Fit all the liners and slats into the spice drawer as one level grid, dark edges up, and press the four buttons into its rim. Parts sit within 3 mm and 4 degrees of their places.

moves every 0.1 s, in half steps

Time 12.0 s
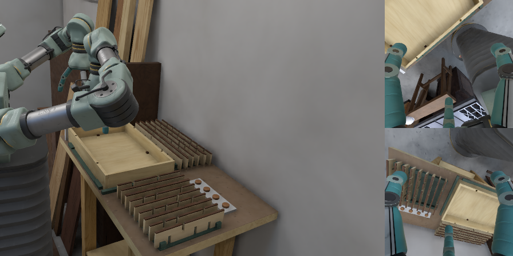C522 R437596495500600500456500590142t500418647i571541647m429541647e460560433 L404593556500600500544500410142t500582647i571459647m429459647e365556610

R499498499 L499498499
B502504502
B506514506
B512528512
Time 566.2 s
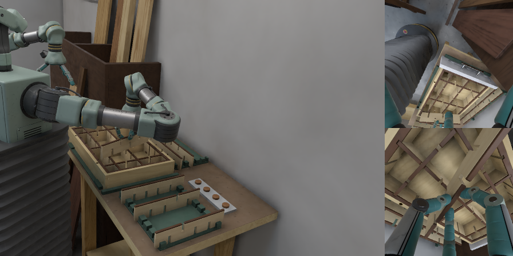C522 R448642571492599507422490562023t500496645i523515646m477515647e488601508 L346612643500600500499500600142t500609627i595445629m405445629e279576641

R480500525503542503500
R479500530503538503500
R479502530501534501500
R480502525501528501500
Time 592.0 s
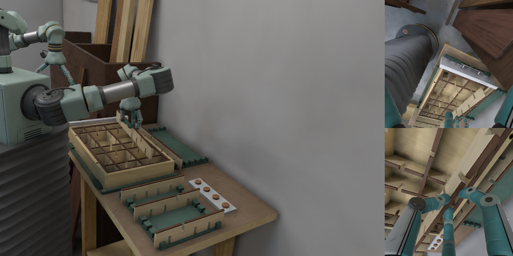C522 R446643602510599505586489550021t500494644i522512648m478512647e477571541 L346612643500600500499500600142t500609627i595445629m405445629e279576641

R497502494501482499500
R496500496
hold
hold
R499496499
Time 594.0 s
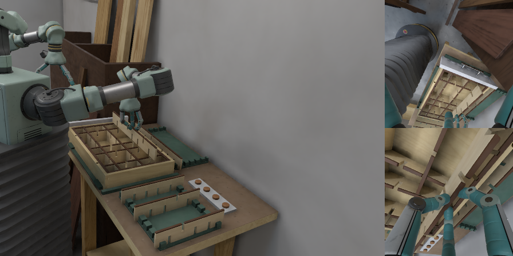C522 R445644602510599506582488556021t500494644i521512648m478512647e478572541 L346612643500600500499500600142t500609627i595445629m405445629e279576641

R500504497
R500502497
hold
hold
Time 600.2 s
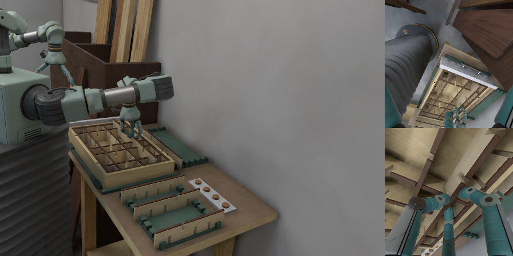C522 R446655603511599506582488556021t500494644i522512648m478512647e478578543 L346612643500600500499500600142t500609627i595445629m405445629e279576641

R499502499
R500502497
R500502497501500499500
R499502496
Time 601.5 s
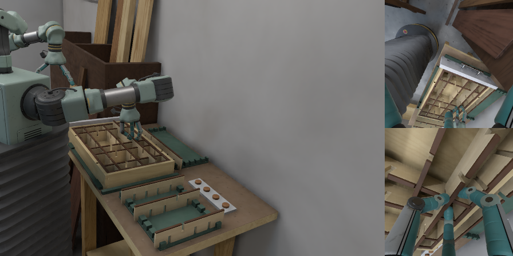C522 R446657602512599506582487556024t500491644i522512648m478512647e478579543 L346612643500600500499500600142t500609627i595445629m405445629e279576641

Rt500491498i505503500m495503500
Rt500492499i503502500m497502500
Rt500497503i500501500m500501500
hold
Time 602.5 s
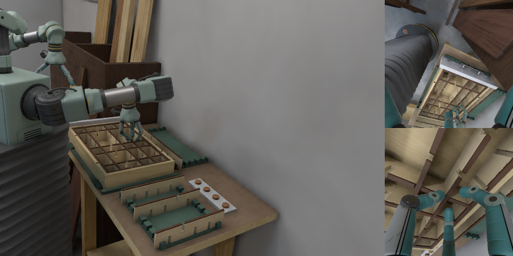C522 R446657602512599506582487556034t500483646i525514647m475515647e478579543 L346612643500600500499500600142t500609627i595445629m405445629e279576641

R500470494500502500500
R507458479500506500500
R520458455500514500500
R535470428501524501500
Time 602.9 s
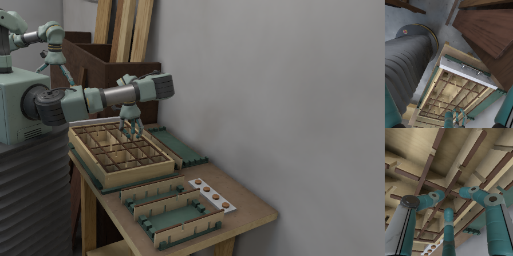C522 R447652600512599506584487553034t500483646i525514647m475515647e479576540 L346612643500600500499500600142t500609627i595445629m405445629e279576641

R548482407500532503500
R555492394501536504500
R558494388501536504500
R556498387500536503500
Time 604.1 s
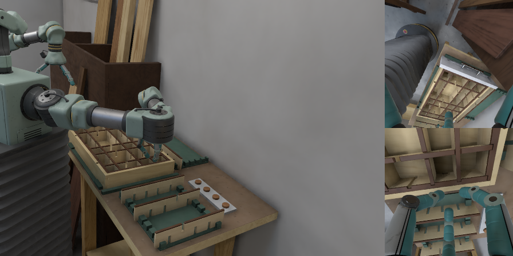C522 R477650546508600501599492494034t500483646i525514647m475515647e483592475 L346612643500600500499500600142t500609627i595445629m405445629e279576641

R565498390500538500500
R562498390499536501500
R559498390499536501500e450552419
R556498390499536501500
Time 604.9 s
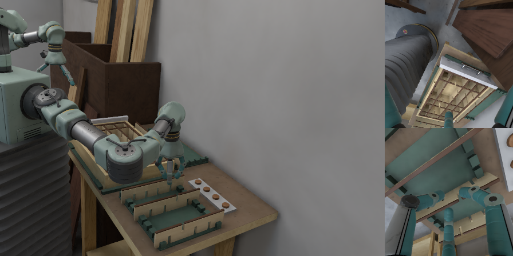C522 R497651507506600498587494452034t500483646i525514647m475515647e465607446 L346612643500600500499500600142t500609627i595445629m405445629e279576641

R552500385499536499500
R552500388499536499500
R555496391499538499500
R558498388497538500500
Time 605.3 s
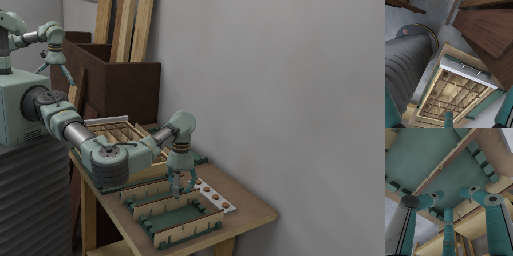C522 R505651490505600497577494436034t500483646i525514647m475515647e458605438 L346612643500600500499500600142t500609627i595445629m405445629e279576641

R559500387497538500500
R556504395499534499500
R548508415499528499500
R531518446499518499500
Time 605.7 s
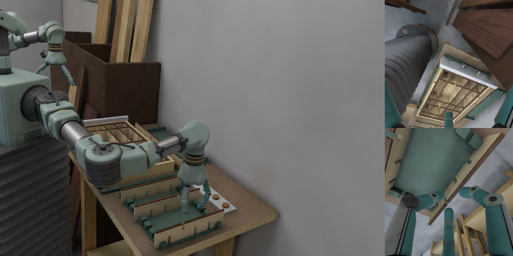C522 R516652470504600495560494420034t500483646i525514647m475515647e455603435 L346612643500600500499500600142t500609627i595445629m405445629e279576641

R515526473499510499500
R503522492
hold
hold
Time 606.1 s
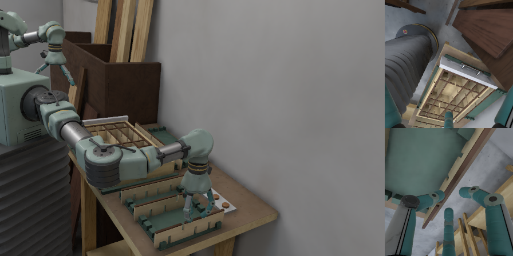C522 R518657467504600494556493418034t500483646i525514647m475515647e455604435 L346612643500600500499500600142t500609627i595445629m405445629e279576641

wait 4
R497496500
hold
hold
Ri497498500m504498500
hold
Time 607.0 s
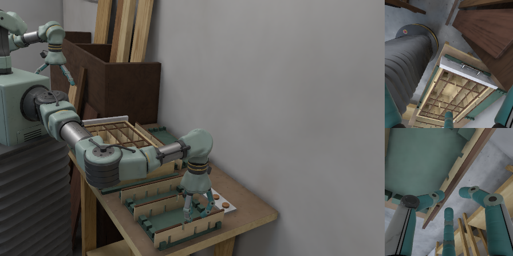C522 R518656467504600494556493418032t500483646i524514647m476514647e455604435 L346612643500600500499500600142t500609627i595445629m405445629e279576641

hold
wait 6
R497498500
R499500501
R500502503
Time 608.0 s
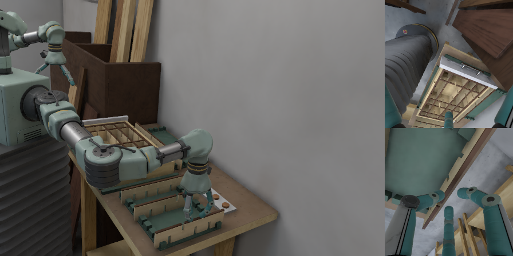C522 R518657467504600494556493418029t500483646i522512647m479512647e455604435 L346612643500600500499500600142t500609627i595445629m405445629e279576641

R501504504
R501506504
R500508503
R501508501
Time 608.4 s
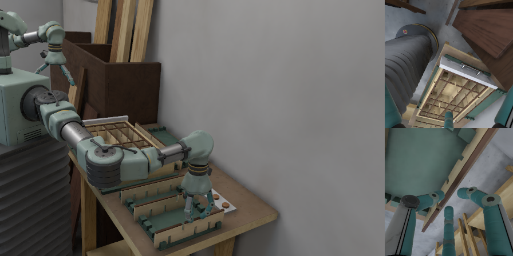C522 R519658468504600494556493418029t500483646i522512647m479512647e456604436 L346612643500600500499500600142t500609627i595445629m405445629e279576641

R500510500
R499510501
R497512500
R496510501
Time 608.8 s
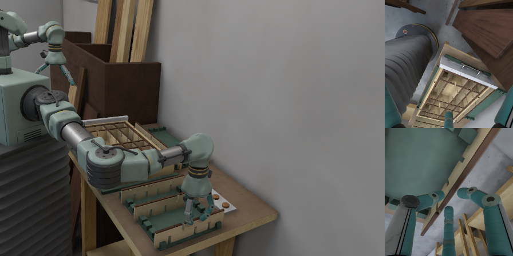C522 R519660468504600494556493418029t500483646i522512647m479512647e456605436 L346612643500600500499500600142t500609627i595445629m405445629e279576641

R496508501
R494506503
R494504503e501510504
hold
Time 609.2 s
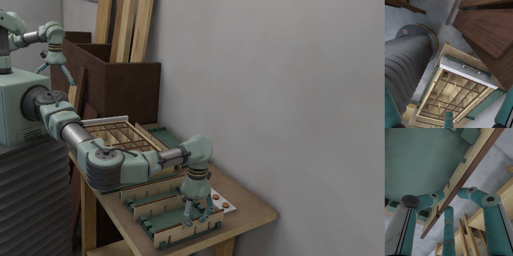C522 R519662469504600494556493418029t500483646i522512647m479512647e456606436 L346612643500600500499500600142t500609627i595445629m405445629e279576641

hold
R496498499
hold
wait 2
Rt500515497
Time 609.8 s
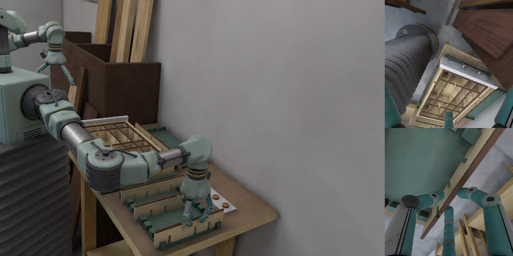C522 R519662469504600494556493418029t500483646i522512647m479512647e455607436 L346612643500600500499500600142t500609627i595445629m405445629e279576641

hold
Rt500514497
Rt500512495i499499500m500499499
Rt500515492i499497499m500497498
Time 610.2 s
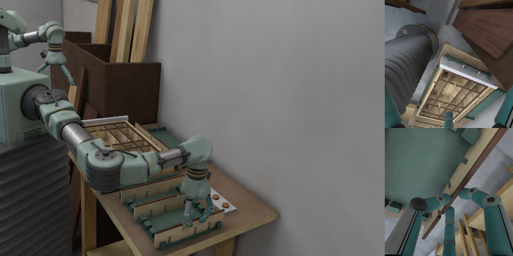C522 R519662469504600494556493418023t500494645i522514647m479515647e455607436 L346612643500600500499500600142t500609627i595445629m405445629e279576641

Rt500516491i498494499m500494498
Rt500516490i498490498m500490498
Ri498486497m500486497
Rt500515489i498484496m502484497
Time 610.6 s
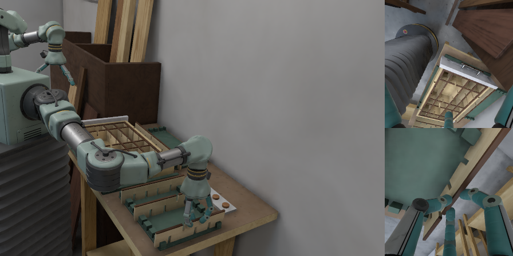C522 R519662469504600494556493418022t500498644i522516647m478516647e455607436 L346612643500600500499500600142t500609627i595445629m405445629e279576641

hold
hold
hold
R497496500499500499500
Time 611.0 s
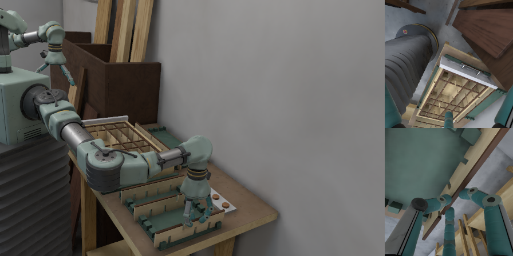C522 R519662469504600494556493418021t500497644i522515647m478515647e455607436 L346612643500600500499500600142t500609627i595445629m405445629e279576641

R497496503496500499500
R496496504493500496500
R496494504492500494500
R496494504491500492500
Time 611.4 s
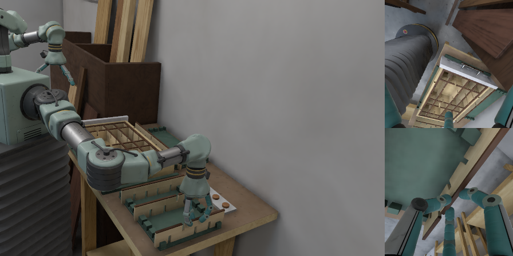C522 R519662469506599491556489418021t500497644i522514647m478515647e456606436 L346612643500600500499500600142t500609627i595445629m405445629e279576641

R496490501493500493500
R496488501e503484500
R496484499
R496482501
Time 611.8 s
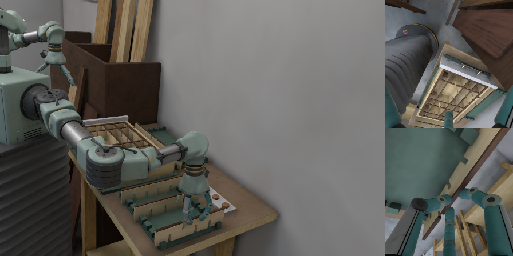C522 R518661470509599488556485418021t500496644i522514647m478514647e455605436 L346612643500600500499500600142t500609627i595445629m405445629e279576641

R497482500
R497480503
R497480500
R497480500
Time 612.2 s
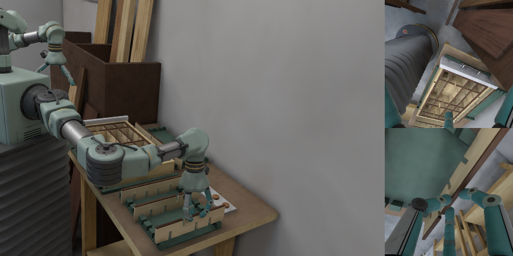C522 R518658470509599488556485418021t500496644i522514647m478515647e456603436 L346612643500600500499500600142t500609627i595445629m405445629e279576641

R497480497
R496482499
R496484499
R496486499
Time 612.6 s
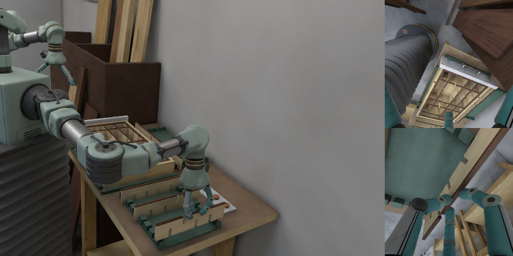C522 R518656470509599488556485418021t500496644i522514647m478514647e456602436 L346612643500600500499500600142t500609627i595445629m405445629e279576641

hold
R497494500
hold
hold
R492484506
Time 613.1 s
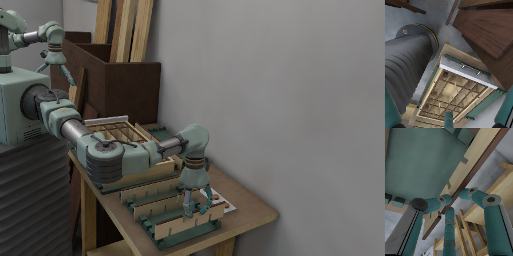C522 R518655470509599488556485418021t500496644i522514647m478514647e456601436 L346612643500600500499500600142t500609627i595445629m405445629e279576641

R487470513
R483450523
R479436530
R469430542
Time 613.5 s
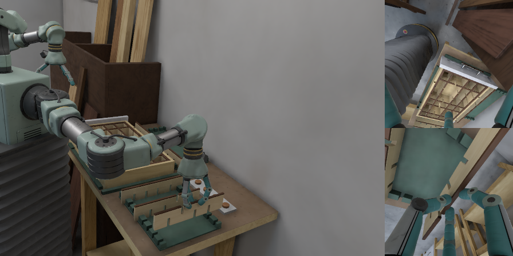C522 R516647474509599488556485418021t500496644i522514647m478514647e456598436 L346612643500600500499500600142t500609627i595445629m405445629e279576641

R456434555
R445454572
R437476584
R434494589
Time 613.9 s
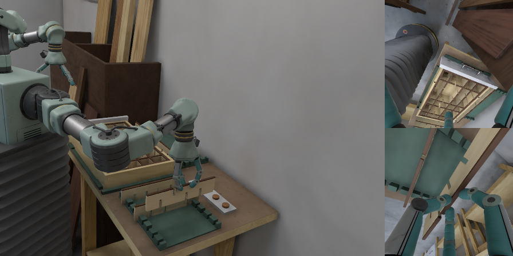C522 R507641486509599487556484418021t500496644i522514647m478514647e458594438 L346612643500600500499500600142t500609627i595445629m405445629e279576641

R431500589
R429500591
R429496591e543508548
R432496591500500500500
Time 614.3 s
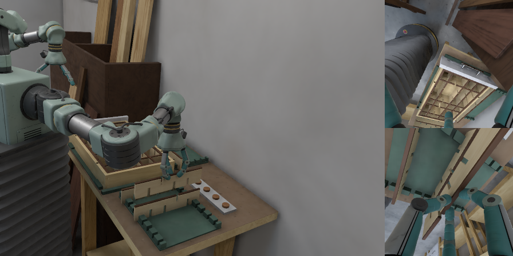C522 R496641502509599487556484418021t500497644i522514647m478514647e464594443 L346612643500600500499500600142t500609627i595445629m405445629e279576641

R434496592
R434498595
R432498596
R430498596
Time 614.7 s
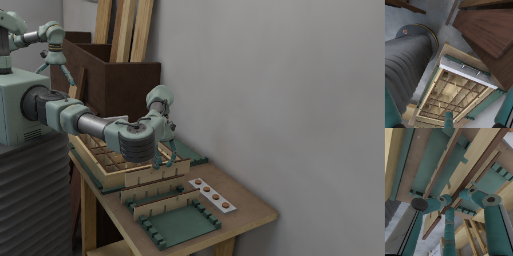C522 R485641518509599487556484418021t500497644i522514647m478514647e473594455 L346612643500600500499500600142t500609627i595445629m405445629e279576641

R430496596
R431496595
R429496593
R431496592e541484620
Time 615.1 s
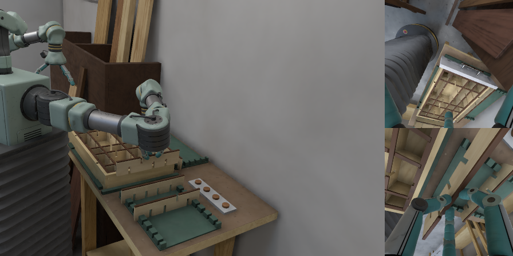C522 R474641535509599487556484418021t500497644i522514647m478514647e482593472 L346612643500600500499500600142t500609627i595445629m405445629e279576641

R429496593
R431496595500500500500e529480633
R429500593
R431500592
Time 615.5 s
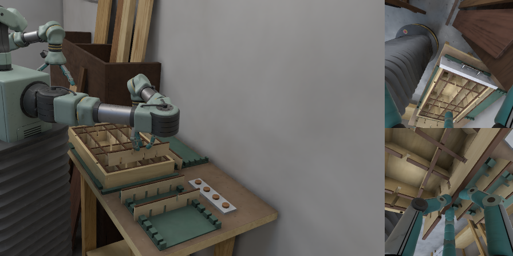C522 R463641551510599486556483419021t500497644i522514647m478514647e487591493 L346612643500600500499500600142t500609627i595445629m405445629e279575641

R431500592e505498634
R432500593 Le504508499
R434500595e488498634
R434500595
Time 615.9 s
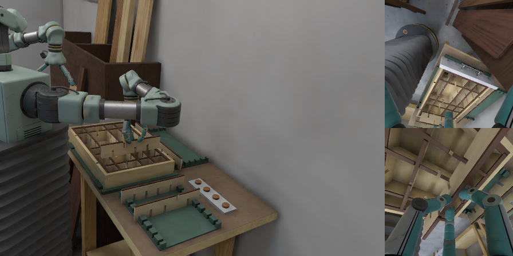C522 R452642567509599486556483419021t500497644i522514647m478514647e487591516 L346612643500600500499500600142t500609627i595445629m405445629e279576641

R434494595
R434496592
R434496586
R435494588
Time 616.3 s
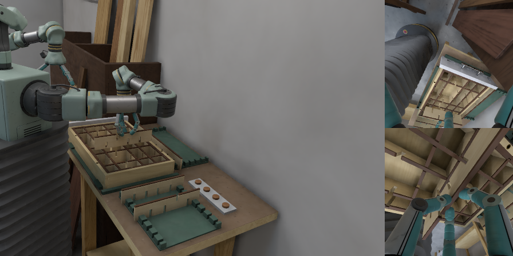C522 R441642583509599486556483419021t500497644i522514647m478514647e482591537 L346612643500600500499500600142t500609627i595445629m405445629e279576641

R434496592
R432498593500500500500
R431500595
R429500593
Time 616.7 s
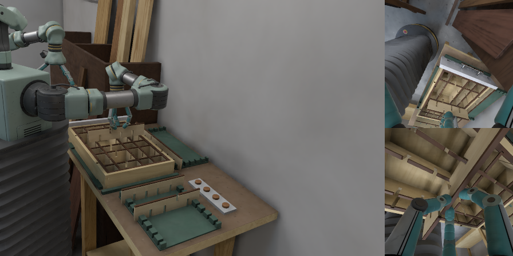C522 R430642600509599486555483419021t500497644i522514647m478514647e473590555 L346612643500600500499500600142t500609627i595445629m405445629e279576641

R431498592
R437502586
R445506578
R458512559
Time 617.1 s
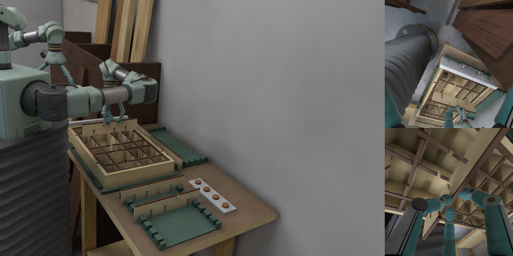C522 R419643615509598486555483419021t500497644i522514647m478514647e462589569 L346612643500600500499500600142t500609627i595445629m405445629e279576641

R470510541
R484506521
hold
hold
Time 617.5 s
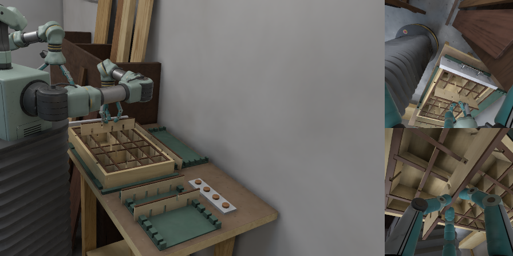C522 R416644619510599486555483419021t500497644i522514647m478514647e457590574 L346612643500600500499500600142t500609627i595445629m405445629e279576641

hold
hold
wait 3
R503498494
hold
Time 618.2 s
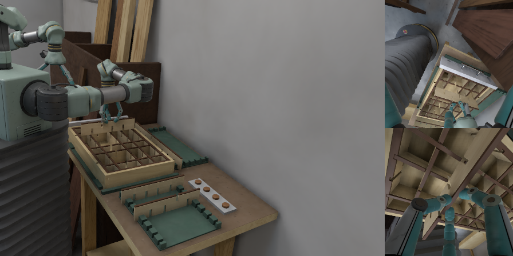C522 R416644619509599486556483419021t500497644i522514647m478514647e457590574 L346612643500600500499500600142t500609627i595445629m405445629e279576641

hold
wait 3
R501498496
hold
R503500494
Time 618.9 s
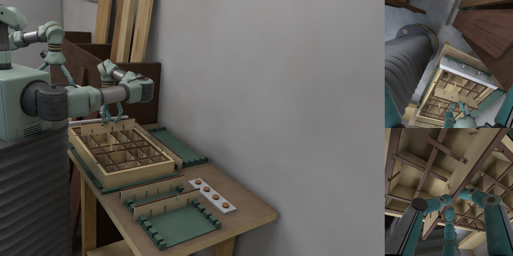C522 R417644619509599486556483419021t500497644i522514647m478514647e458590574 L346612643500600500499500600142t500609627i595445629m405445629e279576641

R501502496
R500502494501500501500
R500502494
hold
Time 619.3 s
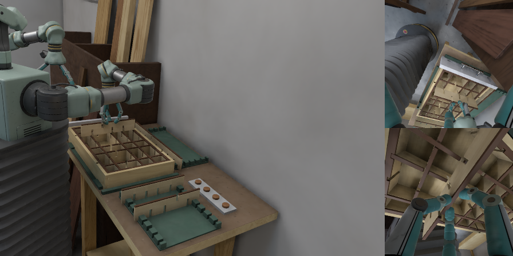C522 R417645618509599487556484418021t500497644i522514647m478514647e458591573 L346612643500600500499500600142t500609627i595445629m405445629e279576641

R501500496
R500500494
hold
hold
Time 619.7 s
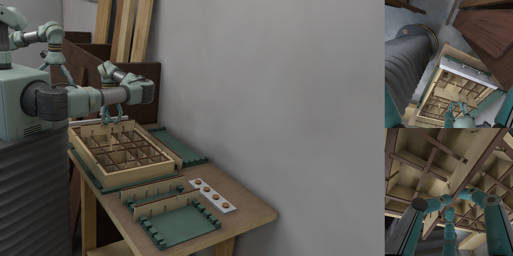C522 R417646618509599487556484418021t500497644i522514647m478514647e458592573 L346612643500600500499500600142t500609627i595445629m405445629e279576641

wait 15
R499496499501502501500
R497496497
hold
hold
